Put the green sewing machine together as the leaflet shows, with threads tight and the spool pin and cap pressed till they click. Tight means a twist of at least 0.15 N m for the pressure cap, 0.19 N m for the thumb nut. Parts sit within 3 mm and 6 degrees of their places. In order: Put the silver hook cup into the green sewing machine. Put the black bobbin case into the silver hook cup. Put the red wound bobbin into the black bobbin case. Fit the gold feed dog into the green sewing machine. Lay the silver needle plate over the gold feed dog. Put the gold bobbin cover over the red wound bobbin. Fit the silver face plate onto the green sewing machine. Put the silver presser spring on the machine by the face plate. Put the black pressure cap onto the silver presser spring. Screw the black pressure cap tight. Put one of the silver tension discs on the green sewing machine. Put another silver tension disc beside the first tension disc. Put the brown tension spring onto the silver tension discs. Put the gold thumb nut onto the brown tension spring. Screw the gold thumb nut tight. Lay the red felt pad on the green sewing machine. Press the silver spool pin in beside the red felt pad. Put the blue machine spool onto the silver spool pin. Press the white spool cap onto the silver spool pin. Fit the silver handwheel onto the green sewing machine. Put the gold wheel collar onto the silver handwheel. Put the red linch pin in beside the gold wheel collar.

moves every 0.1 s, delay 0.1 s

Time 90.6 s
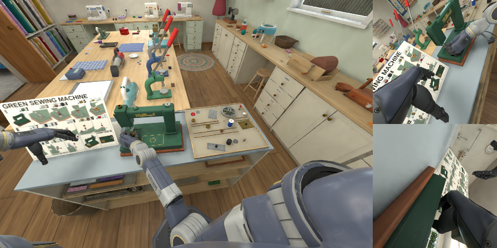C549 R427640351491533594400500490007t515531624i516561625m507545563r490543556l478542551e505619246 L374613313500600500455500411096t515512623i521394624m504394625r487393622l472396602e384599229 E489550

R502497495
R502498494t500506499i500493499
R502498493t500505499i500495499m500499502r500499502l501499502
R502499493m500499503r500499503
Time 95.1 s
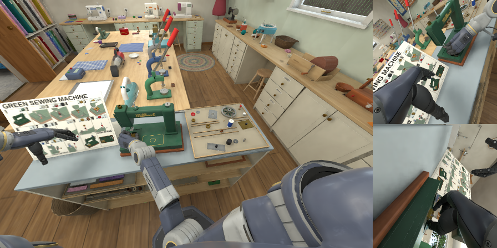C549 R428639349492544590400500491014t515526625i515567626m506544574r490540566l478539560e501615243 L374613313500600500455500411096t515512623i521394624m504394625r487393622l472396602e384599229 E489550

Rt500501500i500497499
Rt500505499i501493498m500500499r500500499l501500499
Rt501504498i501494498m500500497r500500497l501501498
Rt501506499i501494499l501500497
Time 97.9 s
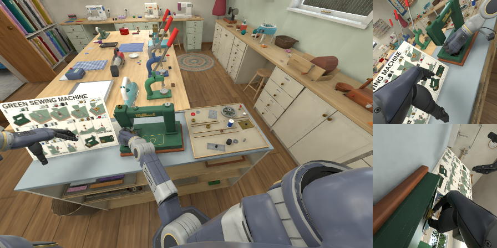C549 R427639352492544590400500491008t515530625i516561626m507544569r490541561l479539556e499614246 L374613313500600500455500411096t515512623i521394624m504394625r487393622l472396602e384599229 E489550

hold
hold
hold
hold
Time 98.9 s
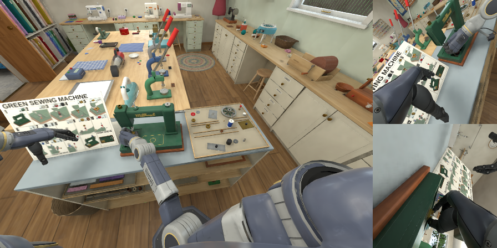C549 R427640353492544590400500491007t516530625i516561626m507544569r490541561l479539556e500614246 L374613313500600500455500411096t515512623i521394624m504394625r487393622l472396602e384599229 E489550

hold
hold
hold
Rt499505498m500500499l500501499
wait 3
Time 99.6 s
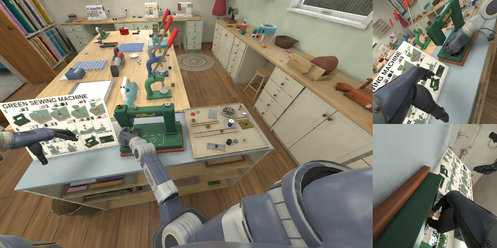C549 R427640352492544590400500491007t515530624i516561626m507544568r490541561l479540555e500614246 L374613313500600500455500411096t515512623i521394624m504394625r487393622l472396602e384599229 E489550

R501500499
R501500498
hold
hold
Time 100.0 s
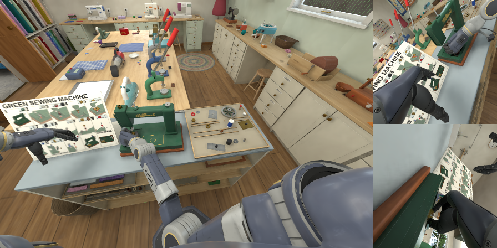C549 R427640352492544590400500491007t514530624i516561626m507544568r490541561l479540555e500614246 L374613313500600500455500411096t515512623i521394624m504394625r487393622l472396602e384599229 E489550

hold
Rt500503499i500498499
Rt501500500i500499500
Rt500498500i500502500
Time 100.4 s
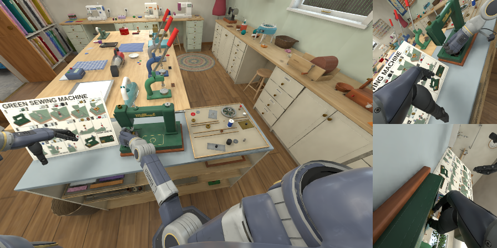C549 R427640352492544590400500491008t514530624i515562626m507544568r490541561l479540555e500614246 L374613313500600500455500411096t515512623i521394624m504394625r487393622l472396602e384599229 E489550

Rt500497500i500503500
Rt500496500i500504500
Rt500495500i499508500m500500502r500500502l500500501
Rt500497500l500499502
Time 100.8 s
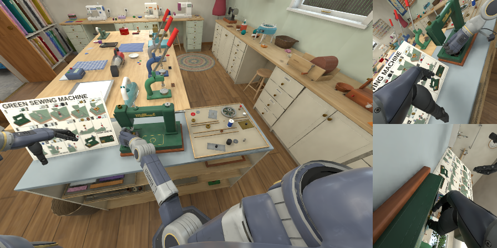C549 R427640352492544590400500491013t515526624i516565626m507544568r490541561l479540555e500614246 L374613313500600500455500411096t515512623i521394624m504394625r487393622l472396602e384599229 E489550

Ri499504499l500498503
Rm500500502r500500502
Rm500500502l500500502
Ri500499500r500500502
Rm499500502l500500501
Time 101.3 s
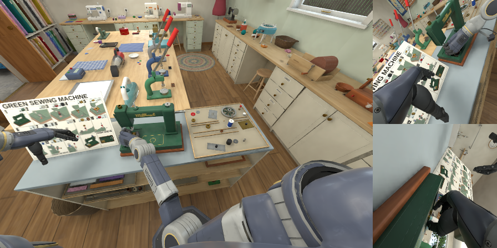C549 R427640352492544590400500491018t514524624i515570625m506544572r490541565l478539559e500614246 L374613313500600500455500411096t515512623i521394624m504394625r487393622l472396602e384599229 E489550

Rr500499501
Rm500500502r500499501
Rl501500501
R502498498
R502496496
R502495490
R502494483
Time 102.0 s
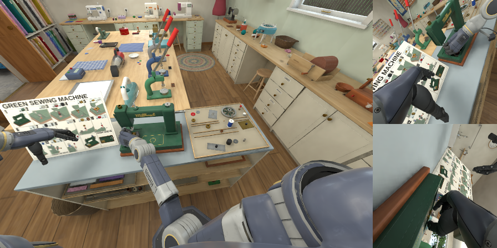C549 R428639352492544590400500491018t514524624i515569625m507544574r490540566l479539560e500614245 L374613313500600500455500411096t515512623i521394624m504394625r487393622l472396602e384599229 E489550

R503494479
R504494477
R504496482
R502498491
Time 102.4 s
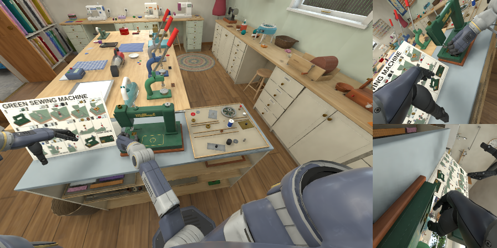C549 R428637342492544590400500491018t514524624i515569625m507544574r490540566l479539560e502614236 L374613313500600500455500411096t515512623i521394624m504394625r487393622l472396602e384599229 E489550

hold
hold
hold
hold
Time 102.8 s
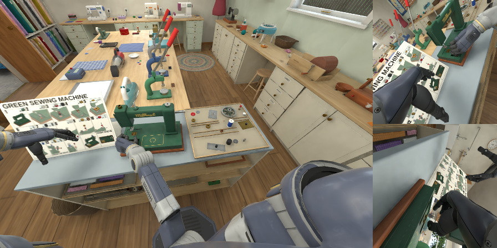C549 R428637341492544590400500491018t514524624i515569625m507544574r490540566l479539560e502614236 L374613313500600500455500411096t515512623i521394624m504394625r487393622l472396602e384599229 E489550

hold
hold
Re504505504
Re509510508
Re511512510
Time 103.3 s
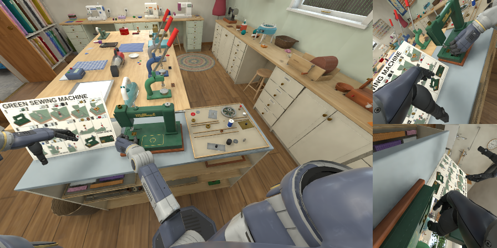C549 R428637341492544590400500491018t514524624i515569625m507544574r490540566l479539560e502615236 L374613313500600500455500411096t515512623i521394624m504394625r487393622l472396602e384599229 E489550

R502499498t500493500i500507500e510510508
R504497495t500485500i500516500e508506501
R507494490t501482500i500518500e507504494
R511492485e509504489
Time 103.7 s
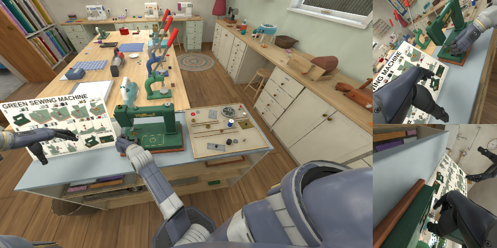C549 R429637340492544590400500491027t514518624i515576626m507544574r490540566l479539560e507619239 L374613313500600500455500411096t515512623i521394624m504394625r487393622l472396602e384599229 E489550

R516490481e514505485
R521486475t500498500e519505481
R527485474499501500500e522505481
R533485481496503500500e520506486
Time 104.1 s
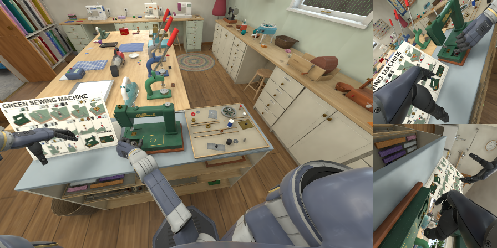C549 R437631331492544589400500491046t515505624i515588625m507544574r490540566l479539560e517622230 L374613313500600500455500411096t515512623i521394624m504394625r487393622l472396602e384599229 E489550

R540488492492504500500e515506494
R545492502489504500500
R547494507487505500500
R549494508487505499500
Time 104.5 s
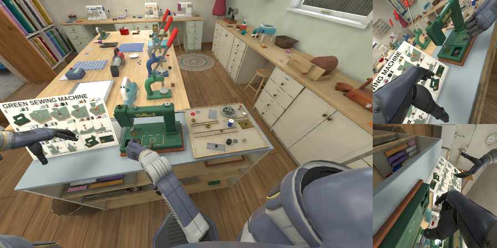C549 R451627328495553585400499495046t515505624i515588625m507544574r490540566l479539560e522625230 L374613313500600500455500411096t515512623i521394624m504394625r487393622l472396602e383599229 E489550

R550494508487505499500
R550495507487505500500
R551495508487506500500
R551495510487506500500
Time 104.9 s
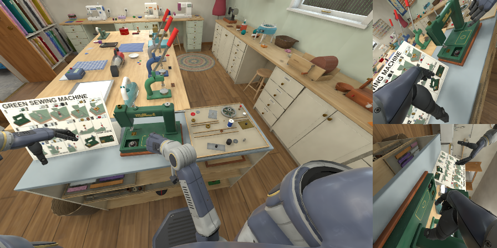C549 R473625331501568573400499503046t515505624i515588625m507544574r490540566l479539560e522626233 L374613313500600500455500411096t515512623i521394624m504394625r487393622l472396602e383599229 E489550

R549495512487505500500
R546495515487504500500
R538495516489503500500
R524498513493502501500e477488527
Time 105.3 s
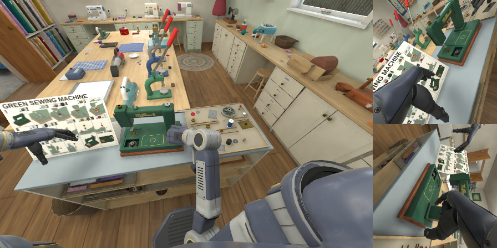C549 R494624335506581559401500510046t515505624i515588625m507544574r490540566l479539560e512624244 L374613313500600500455500411096t515512623i521394624m504394625r487393622l472396602e383599229 E489550

R513500510497502501500e478485515
R511499511499502500500e459465510
R509500508499501500500e441441510
R504502501498500500500e456449507
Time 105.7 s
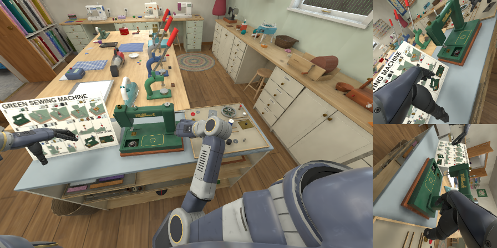C549 R501623341507585553401499513046t515505624i515588625m507544574r490540566l479539560e499614253 L374613312500600500455500411096t515512623i521394624m504394625r487393622l472396602e383599229 E489550

Re483478502
hold
R502499499
hold
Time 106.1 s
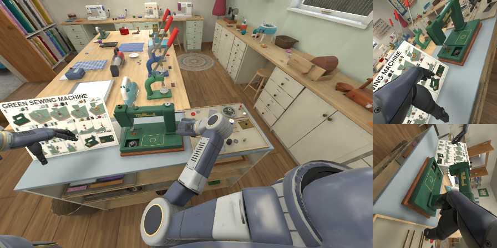C549 R502624341507585551401500513046t515505624i515588625m507544574r490540566l479539560e488601255 L374612313500600500455500411096t515512623i521394624m504394625r487393622l472396602e384599229 E489550

hold
hold
hold
hold
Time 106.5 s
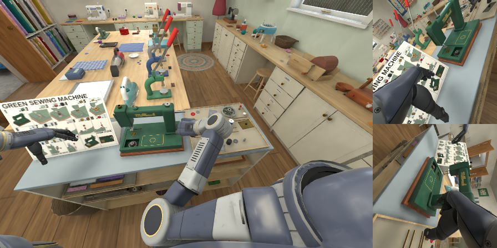C549 R502624341507585551401500513046t515505624i515588625m507544574r490540566l479539560e488601255 L374612313500600500455500411096t515512623i521394624m504394625r487393622l472396602e384599229 E489550

Rt500498500i500504500
Rt500492500i500510500
Rt500486500i500514499
Rt500485499i500513498
hold
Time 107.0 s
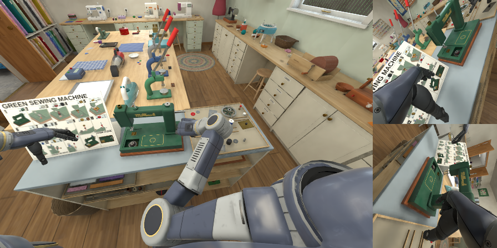C549 R502624341507585551401500513059t515497625i515598625m507544574r490540566l479539560e488601255 L374612313500600500455500411096t515512623i521394624m504394625r487393622l472396602e383599229 E489550

hold
hold
hold
Rt500502501i500498501
Rt500514502i500485502
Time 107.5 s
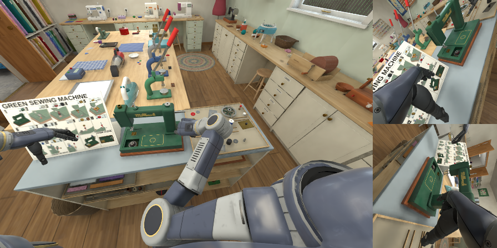C549 R502624341507585551401500513072t515488623i515605624m507544574r490540566l479539560e488601255 L374612313500600500455500411096t515512623i521394624m504394625r487393622l472396602e383599229 E489550

Rt500516501i500483500
Rt500513500i500487497
Rt500506500i500497499
Ri500500498
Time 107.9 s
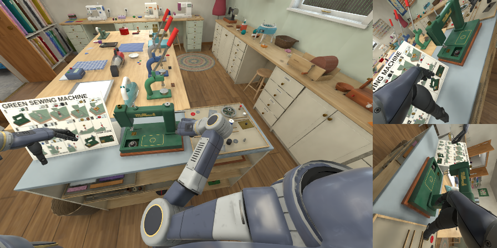C549 R502624341507585551401500513047t515504627i515588623m507544574r490540566l479539560e488601255 L374612313500600500455500411096t515512623i521394624m504394625r487393622l472396602e383599229 E489550

Rt500499497
hold
Rt500502498i500499500
R505499494t502501498i500500501e505506498
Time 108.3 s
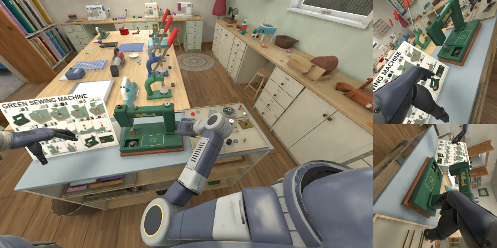C549 R502624341507585551401500513047t515504624i515588622m507544574r490540566l479539560e488601255 L374612313500600500455500411096t515512623i521394624m504394625r487393622l472396602e383599229 E489550

R510497488t500501498i500501500e511514496
R516496481t500499499i500501500e511514494
R521497477e507509493
R520498478t498500500e505505493
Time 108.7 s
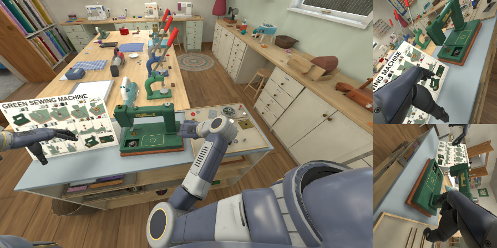C549 R506623337507585552401500513046t516506622i515589622m507544574r490540566l479539560e491606252 L374613313500600500455500411096t515512623i521394624m504394625r487393622l472396602e384599229 E489550

R516499481e503503495
R509500489e502502497
R504500496e501501500
Re500499501
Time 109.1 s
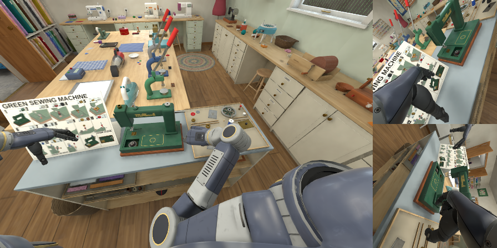C549 R512622329506585552401500513046t514506622i515589623m507544574r490540566l479539560e493607250 L374613313500600500455500411096t515512623i521394624m504394625r487393622l472396602e383599229 E489550

hold
hold
Re510511499
Re523524498
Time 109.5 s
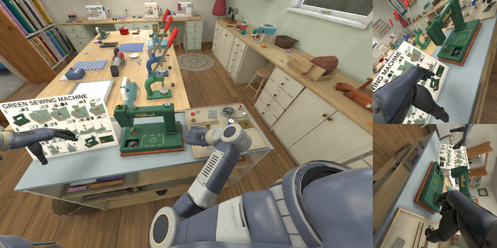C549 R512623329507585551401500513046t514506622i515589623m507544574r490540566l479539560e492607250 L374613313500600500455500411096t515512623i521394624m504394625r487393622l472396602e383599229 E489550

Re530529498
Re532528499
Re534525500
Re535523501
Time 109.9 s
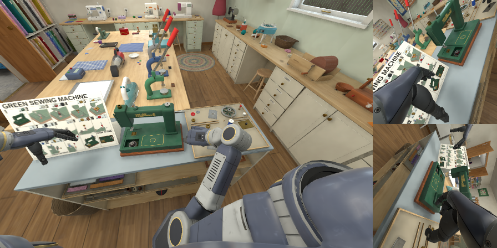C549 R512622329507586551401500513046t514506622i515589623m507544574r490540566l479539560e504619249 L374612313500600500455500411096t515512623i521394624m504394625r487393622l472396602e383599229 E489550

Re536521502
Re537518504
Re536515504
Re530511504
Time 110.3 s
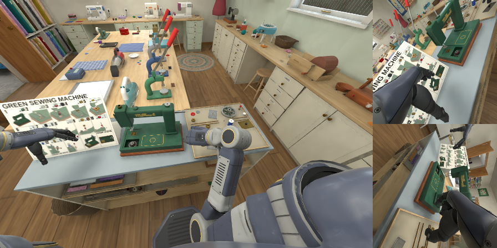C549 R512622329507586551401500513046t514506622i515589623m507544574r490540566l479539560e524630250 L374613313500600500455500411096t515512623i521394624m504394625r487393622l472396602e383599229 E489550

hold
hold
hold
hold
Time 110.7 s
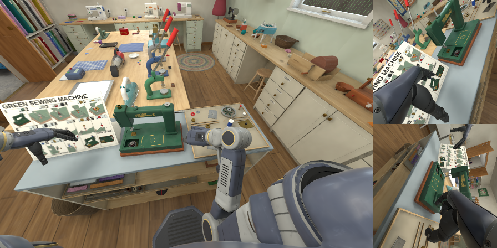C549 R512623329507586551401500513046t514506622i515589623m507544574r490540566l479539560e527631251 L374613313500600500455500411096t515512623i521394624m504394625r487393622l472396602e383599229 E489550

R501501499e504501500
R502503498499500500500e508502499
R503505496498500500500e512503498
R504508495498500499500e518504497
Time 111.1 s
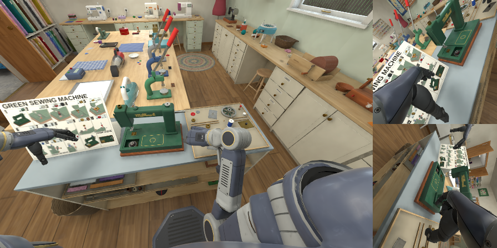C549 R512624329507586550401500513046t514506622i515589623m507544574r490540566l479539560e531632250 L374613313500600500455500411096t515512623i521394624m504394625r487393622l472396602e383599229 E489550

R506510494497500499500e524505496
R507512493496501499500e529505496
R509512494496501499500e534504497
R510511495496501499500e539503500
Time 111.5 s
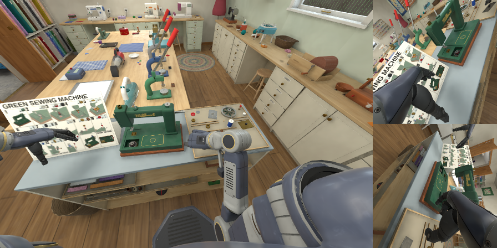C549 R514628326508588547401502514046t514506622i515589623m507544574r490540566l479539560e540634249 L374613313500600500455500411096t515512623i521394624m504394625r487393622l472396602e383599229 E489550

R511510496496502499500e543501503
R513508498497502499500e546499506
R512503501498502500500e547495511
R512500503498502500500e547491515
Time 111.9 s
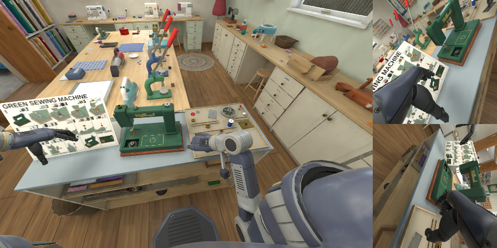C549 R519632325512590541401505516046t514506622i515589623m507544574r490540566l479539560e564633252 L374613313500600500455500411096t515512623i521394624m504394625r487393622l472396602e383599229 E489550

R510496505499502500500e545488519
R508492507500502500500e542485523
R506489509500502501500e539482525
R504486509e534480526
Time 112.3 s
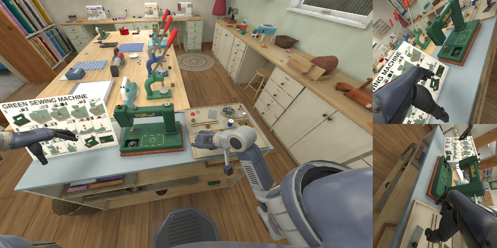C549 R522630327513591539402506519046t514506622i515589623m507544574r490540566l479539560e578629258 L374613313500600500455500411096t515512623i521394624m504394625r487393622l472396602e383599229 E489550

R501484509501501502500e529480526
R498484508e524481525
R497484506501500502500e519482523
R496485505502500502500e515483520
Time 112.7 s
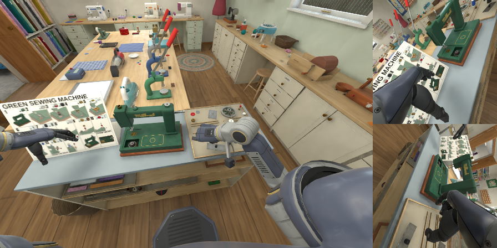C549 R522624331512591540402504521046t514506622i515589623m507544574r490540566l479539560e591620270 L374613313500600500455500411096t515512623i521394624m504394625r487393622l472396602e383599229 E489550

R497487504502500502500e511486516
R497490503e507490512
R498494501e503494507
Re501497503
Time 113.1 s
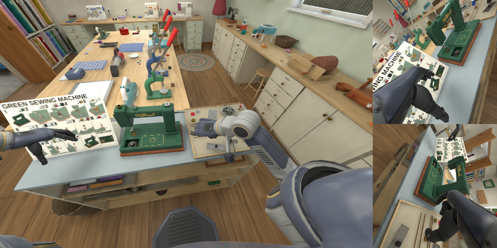C549 R520618334509591541402501521046t514506622i515589623m507544574r490540566l479539560e596613278 L374613312500600500455500411096t515512623i521394624m504394625r487393622l472396602e383599229 E489550

R501499499
hold
hold
R502500502500501501500t500499501i500501502
R504501505500503501500t504489503i500510503
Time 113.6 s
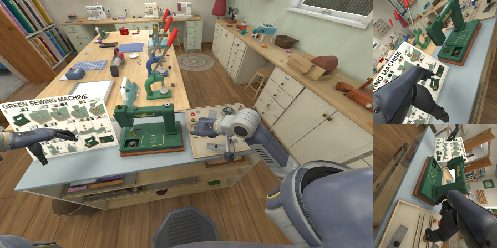C549 R520618334509591541402501521046t514506622i515589623m507544574r490540566l479539560e597613278 L374613312500600500455500411096t515512623i521394624m504394625r487393622l472396602e383599229 E489550

R506502509499506501500t504487503
R508502514499509501500t501490501i500509500
R510502519499511501500t498496500
R513501524499513501500
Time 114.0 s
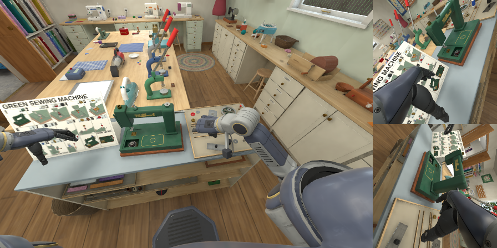C549 R523619339512591539405499531064t517493625i515600625m507544574r490540566l479539560e596613279 L374613313500600500455500411096t515512623i521394624m504394625r487393622l472396602e383599229 E489550

R515502528498515501500
R516503530498516501500
R516502530499516501500
R516502529499517502500
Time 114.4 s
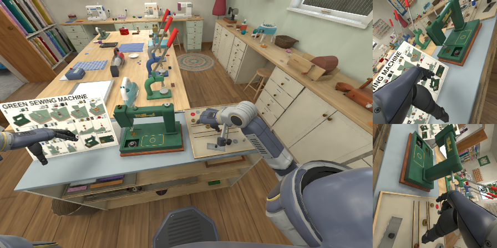C549 R530620352519593532415499552065t515492624i515601625m507544574r490540566l479539560e594612284 L374613312500600500455500411096t515512623i521394624m504394625r487393622l472396602e383599229 E489550

R516502529498517502500
R515503530498516501500e498492516
R515503531499516501500
R516503530499517501500
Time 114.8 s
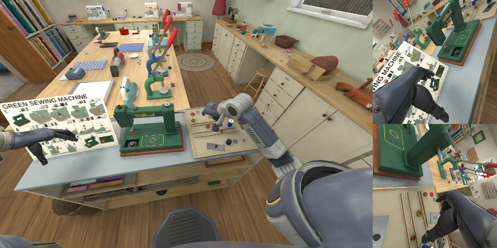C549 R536622365524594524430500572065t515492624i515601625m507544574r490540566l479539560e593609290 L374613312500600500455500411096t515512623i521394624m504394625r487393622l472396602e383599229 E489550

R515504528499517501500
R514504526499516502500
R510506524500516502500
R506510521500517501500
